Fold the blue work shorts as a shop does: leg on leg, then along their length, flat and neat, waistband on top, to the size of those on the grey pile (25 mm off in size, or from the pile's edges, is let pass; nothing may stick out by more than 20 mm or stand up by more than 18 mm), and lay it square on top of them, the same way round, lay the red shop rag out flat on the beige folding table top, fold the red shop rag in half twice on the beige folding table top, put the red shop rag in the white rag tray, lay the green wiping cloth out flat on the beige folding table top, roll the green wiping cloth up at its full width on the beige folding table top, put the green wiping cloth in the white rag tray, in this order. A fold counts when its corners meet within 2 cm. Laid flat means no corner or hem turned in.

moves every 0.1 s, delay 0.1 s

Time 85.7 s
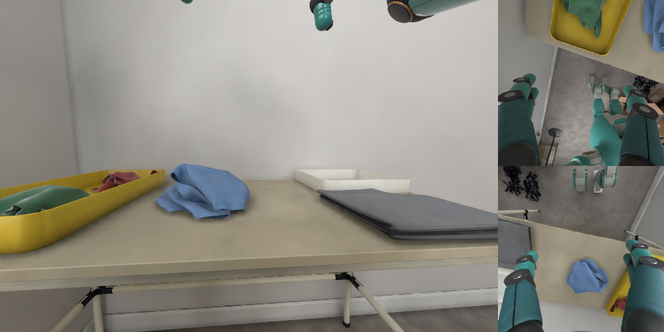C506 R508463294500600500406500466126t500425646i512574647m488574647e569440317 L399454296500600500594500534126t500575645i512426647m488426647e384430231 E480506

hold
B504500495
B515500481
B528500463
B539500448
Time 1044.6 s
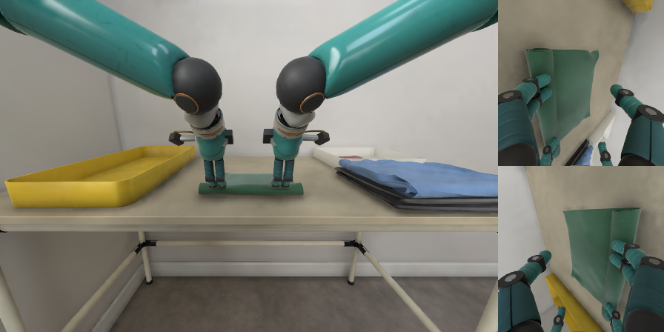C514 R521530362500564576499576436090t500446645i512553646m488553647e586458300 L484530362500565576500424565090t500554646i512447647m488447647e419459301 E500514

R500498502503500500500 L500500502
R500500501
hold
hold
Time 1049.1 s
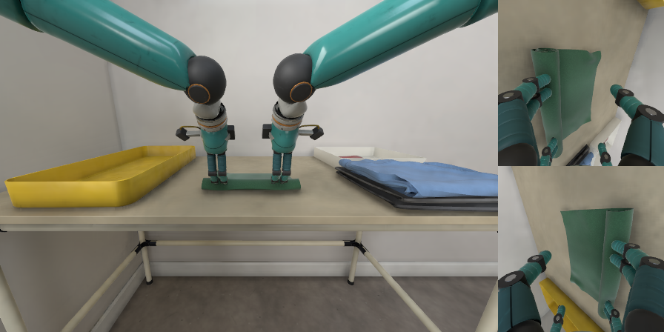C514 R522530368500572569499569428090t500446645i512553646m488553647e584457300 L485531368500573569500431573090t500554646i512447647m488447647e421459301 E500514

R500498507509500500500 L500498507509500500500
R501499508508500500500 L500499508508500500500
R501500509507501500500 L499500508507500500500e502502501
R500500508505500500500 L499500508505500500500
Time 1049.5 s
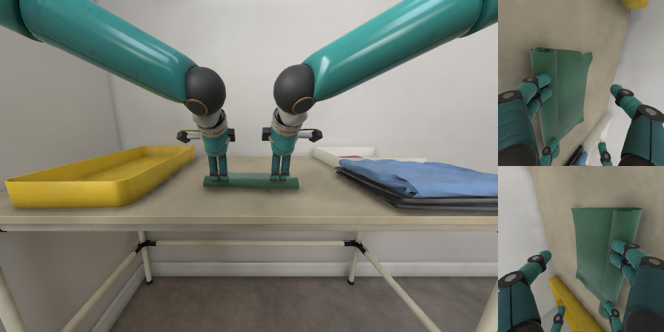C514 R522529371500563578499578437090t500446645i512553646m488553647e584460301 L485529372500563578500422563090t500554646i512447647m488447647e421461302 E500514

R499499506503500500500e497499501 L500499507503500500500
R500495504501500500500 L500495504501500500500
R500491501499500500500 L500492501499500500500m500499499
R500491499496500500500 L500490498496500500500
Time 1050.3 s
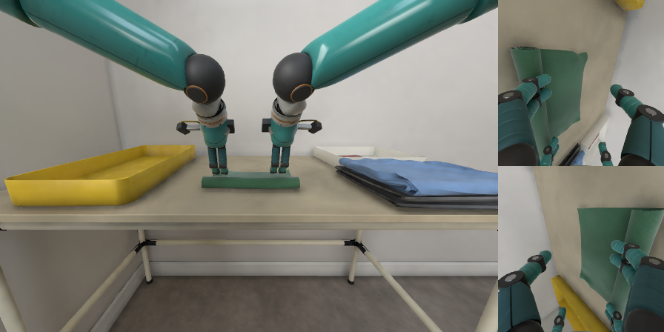C514 R522524372500566575499575434090t500446645i512553646m488553647e584455300 L484525372500566575500425566090t500554646i512447647m488447646e421456301 E500514

R500506487490500500500 L500507486490500500500
R500508490492500500500 L500508490492500500500
R501508493494500500500 L499508493494500500500
R501505496
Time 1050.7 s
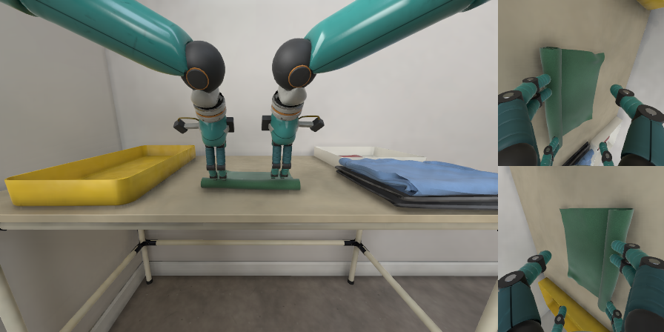C514 R521527365500577564499564423090t500446645i512553646m488553647e584454300 L484528365500577564500436577090t500554646i512447647m488447647e420455301 E500514

R500501499499500500500 L500501499499500500500
R500500500
hold
L500501500
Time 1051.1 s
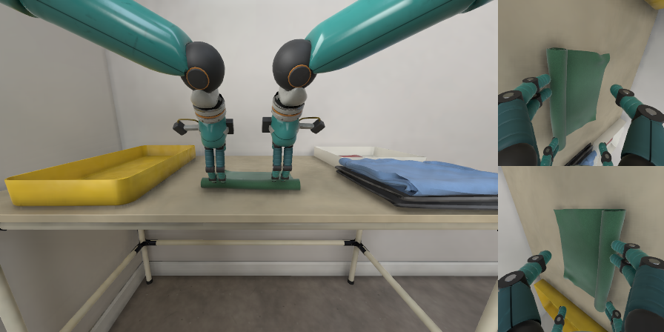C514 R521528364500579562499562421090t500446645i512553646m488553647e584454300 L484529364500579562500438579090t500554646i512447647m488447647e420455301 E500514

R500502496499500500500 L500502498499500500500
R501505493 L500504496
R501508493498500500500 L500507496498500500500
R500511494497500500500 L500509497497500500500
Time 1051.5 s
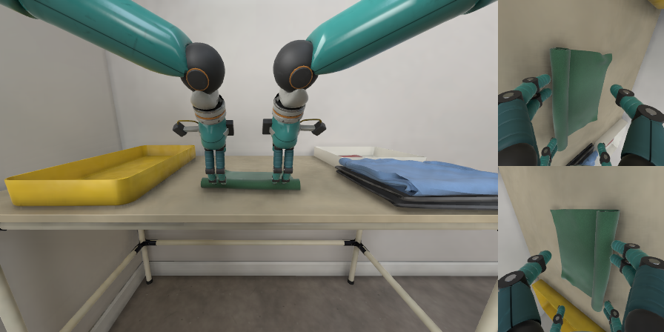C514 R522530362500579561499561421090t500446645i512553646m488553647e585454300 L484530363500580561500439580090t500554646i512447647m488447647e420455301 E500514

R499512498 L500510500
R500511502 L500511503
R500507505 L500507505
R500503507 L501502507
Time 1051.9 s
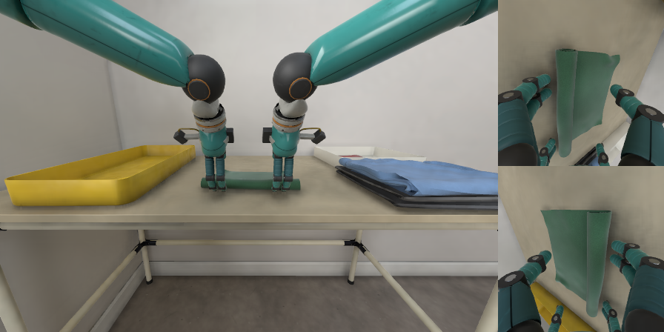C514 R522534362500581559499559419090t500446645i512553646m488553647e584457300 L484535363500581559500441581090t500554646i512447647m488447647e421458301 E500514

R500499507 L501499507
R500497508 L500497508
R499495508 L500495508
R499495507 L501495507e504495500
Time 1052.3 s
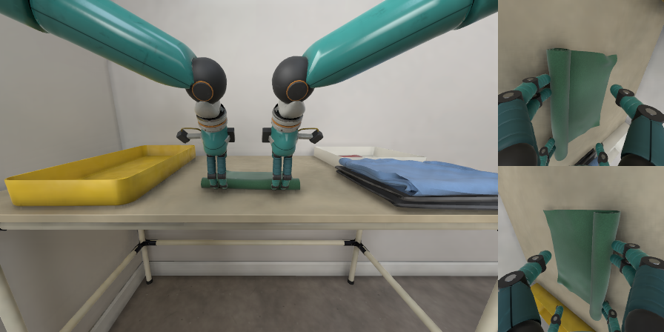C514 R522534365500581559499559419090t500446645i512553646m488553647e583458301 L484534367500581559500441581090t500554646i512447647m488447647e422458302 E500514

R500495507 L500495507
R501496507501500500500 L500495508501500500500
R501498507502500500500 L500498508502500500500
R500496508503500500500 L500496508503500500500
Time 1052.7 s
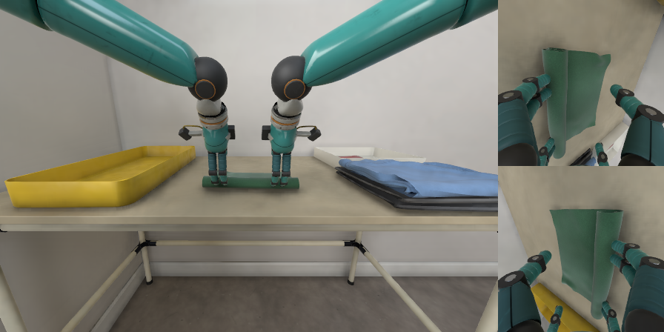C514 R522533368500580560499560420090t500446645i512553646m488553647e582458301 L484533370500580559500441580090t500554646i512447647m488447647e423458302 E500514

R500496508505500500500 L500496508505500500500
R500496507506500500500 L500496508506500500500
R500497507506500500500 L500497507507500500500
R500496507508500500500 L500497508508500500500
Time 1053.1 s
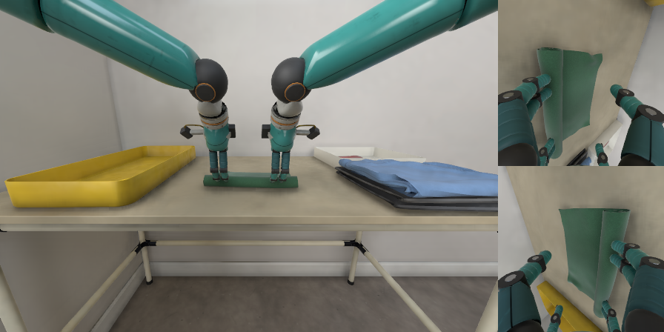C514 R522531372500576565499565424090t500446645i512553646m488553647e582458301 L485531374500576565500435576090t500554646i512447647m488447647e424458302 E500514

R500497507509500500500 L500497508508500500500
R500498508509500500500 L500497507508500500500
R500498508509500500500e498502501 L501498507509500500500
R500498507509500500500 L501499508509500500500
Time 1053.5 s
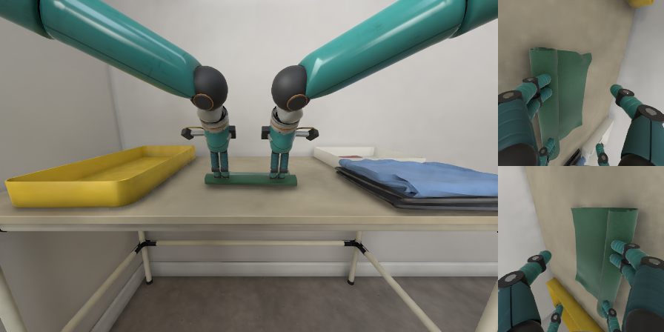C514 R522529375500567575499575433090t500446645i512553646m488553647e582460301 L485529377500567574500426567090t500554646i512447647m488447647e424460302 E500514

R500499508507500500500 L500500508507500500500
R501500509504500500500 L500500508505500500500
R500500508502500500500 L500500507503500500500
R500498506 L500498506
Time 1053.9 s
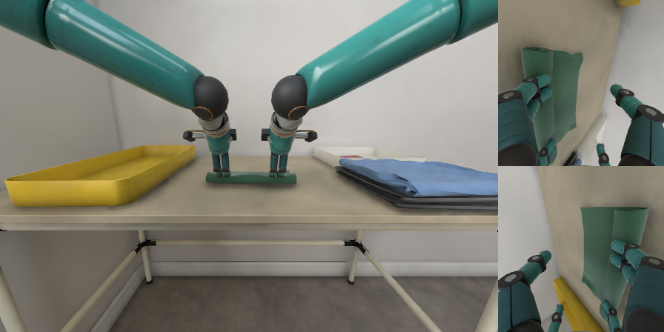C514 R522528379500560580499580440090t500446645i512553646m488553647e581461302 L485529381500560580500420560090t500554646i512447647m488447647e424462303 E500514

R500493503 L500493503500500500500
R500489500498500500500 L500489499498500500500
R500491496495500500500 L500491495495500500500
R501496492493500500500 L500496492493500500500e500487498
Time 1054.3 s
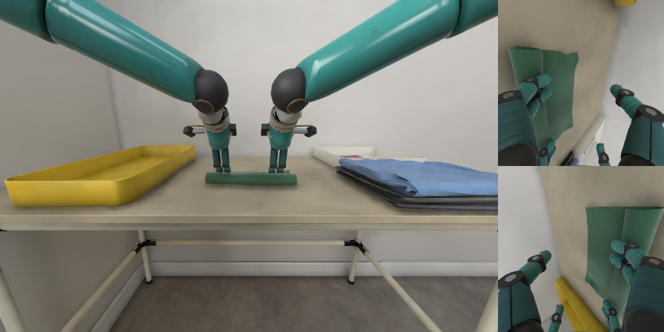C514 R522525380500561579499579439090t500446645i512553646m488553647e581459302 L485525381500561579500421561090t500554646i512447647m488447647e424461303 E500514

R501499487491500500500 L500499488491500500500
R500501483490500500500 L499501483489500500500
R500504482489500500500 L499503482489500500500
R500505485490500500500 L499506484490500500500
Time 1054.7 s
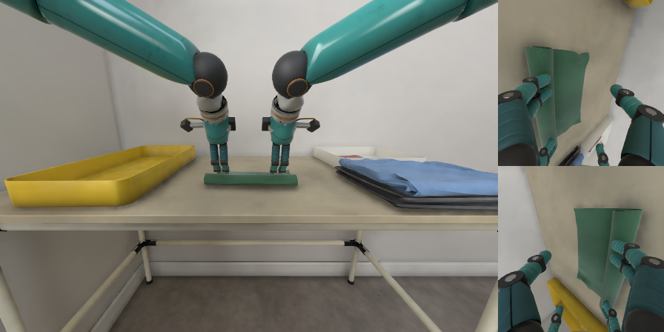C514 R522526373500572570499570428090t500446645i512553646m488553647e582455301 L484526375500572570500430572090t500554646i512447647m488447647e423456302 E500514

R500506489492500500500 L500506488492500500500
R500506491494500500500 L500505492495500500500
R500504495 L500503496497500500500
hold
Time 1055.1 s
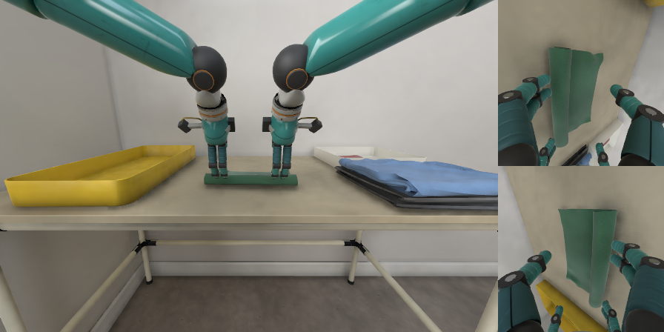C514 R522528369500579562499562421090t500446645i512553646m488553647e583454300 L485528370500578562500438578090t500554646i512447647m488447647e423455301 E500514

hold
hold
R500503500499500500500 L500503501
R500507500498500500500 L499507501499500500500
R500511501498500500500 L499511500497500500500
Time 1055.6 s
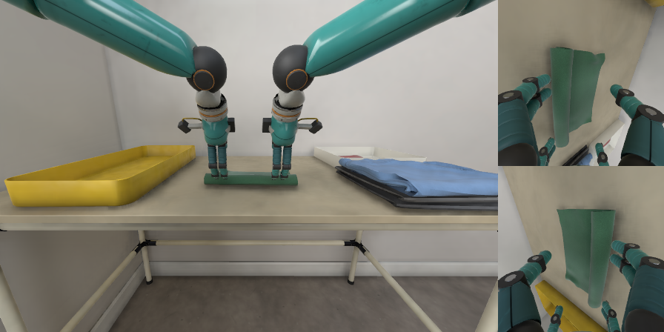C514 R522529368500579561499561421090t500446645i512553646m488553647e583455300 L485529370500579561500439579090t500554646i512447647m488447647e423455301 E500514

R500513501498500500500 L500513500497500500500
R500513502 L501512501
R500510504 L501510504
R500505506 L501506506
